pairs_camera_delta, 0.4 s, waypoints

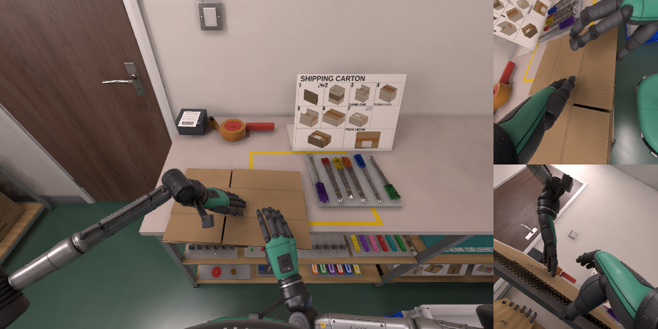R 48 188 586, -25 -29 92, -13 -93 -33, 96, tips 16 -9 123, 21 106 124, 4 107 125, -12 107 122, -28 104 102. L -94 172 628, -16 76 63, -78 29 -56, 29, tips 55 -104 74, 26 -144 97, 13 -153 102, -17 -145 98, -40 -121 88. Base. Head 0 45. Camera 1418, 0 -69 -73

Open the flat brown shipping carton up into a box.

R: position x=+38 y=+5 z=-3 rotation rx=-0.2 ry=+0.7 rz=+0.6 thumb thumb_x=-1 thumb_y=-1 thumb_z=+0 index index_x=+0 index_y=+0 index_z=+0 middle middle_x=+0 middle_y=+0 middle_z=+1 ring ring_x=+0 ring_y=+0 ring_z=+0 little little_x=+0 little_y=+1 little_z=+0 | L: position x=-2 y=+7 z=+2 rotation rx=-1.5 ry=-1.3 rz=+1.2 grip=-16 thumb thumb_x=+0 thumb_y=+0 thumb_z=+0 index index_x=+1 index_y=+0 index_z=+0 middle middle_x=-4 middle_y=+11 middle_z=+11 ring ring_x=+0 ring_y=+1 ring_z=+1 little little_x=-1 little_y=-2 little_z=-3 | base forward=-1 left=+0 turn_left=+0.0
